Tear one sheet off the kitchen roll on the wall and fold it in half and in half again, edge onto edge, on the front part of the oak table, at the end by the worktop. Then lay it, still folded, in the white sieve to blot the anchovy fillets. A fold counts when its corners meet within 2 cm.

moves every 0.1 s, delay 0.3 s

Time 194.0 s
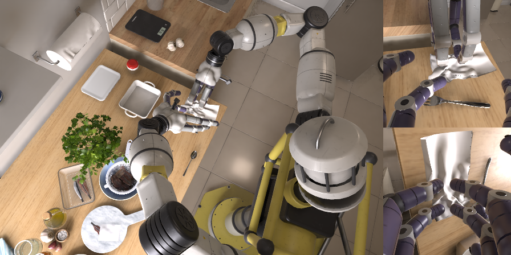C567 R542822419480588457462453421011t529481734i529518735m471518735r471482735e671747495 L528810405552556565580495440202t529667703i529422735m471487735r471633727e506697256

L500509500
L500506500
Rt500495502 L499504500
hold
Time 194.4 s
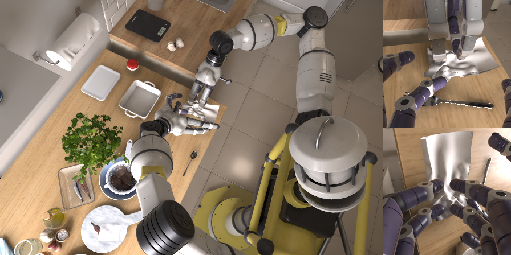C567 R542822419480588457462453420010t529482735i529518735m471518735r471482735e670747495 L530817405553556564579495439202t529667703i529422735m471487735r471633727e504701257

L498502501
Rt500495501 L496502502
L494502502m500498501
L494502502m500496502
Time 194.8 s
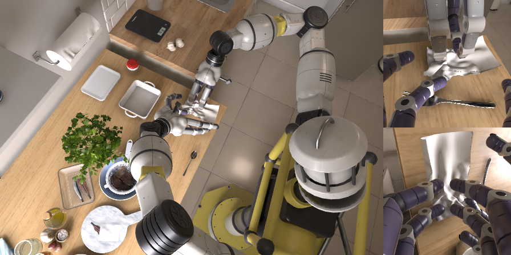C567 R542822419480588457462453420010t529482735i529518735m471518735r471482735e670747495 L530819405553556564579495439202t529667703i529422735m471488734r471633727e503702258

L493502502m500494502
Rt501496502 L492502502m500492503
L492502502m500490504
L494502501m500490504
